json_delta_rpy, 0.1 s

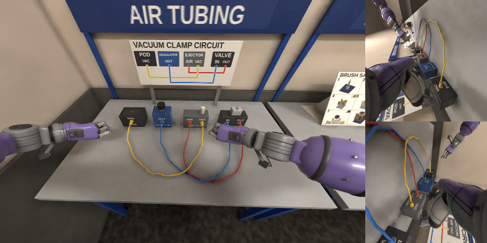R 487 -152 138, 86 1 -52, -1 100 -1, 17, tips 17 24 106, 17 69 108, 7 43 74, -10 40 66. L 484 366 137, 86 -5 -51, 8 100 4, 18, tips 17 -24 107, 17 -70 108, 6 -44 74, -10 -40 66. Base. Head 2 45. Camera 129 3 543, 70 2 -71, 3 -100 0

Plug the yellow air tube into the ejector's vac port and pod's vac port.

{"done": true}
